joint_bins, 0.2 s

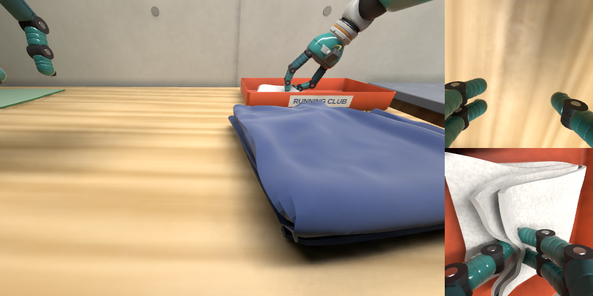R joints 99 52 -77 45 -57 61 104, 719 -210 42, 24 51 -83, 9 84 54, 2, tips 0 -12 147, 12 7 148, -12 7 148. L joints 94 86 -58 124 105 -90 -113, 406 244 133, -5 -8 -100, 99 10 -6, 62, tips 0 40 146, 12 -39 147, -12 -39 147. Torso joints 405. Base. Head 0 32. Camera 188 0 154, 85 0 -53, 0 -100 0

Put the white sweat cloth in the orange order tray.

126 129 133 125 133 130 123 0 128 141 117 128 118 120 128 117 121 128 128 128 128 128 128 128 125 128 128 128 128 128 128 128 128 128 128 128 128 128 128 128
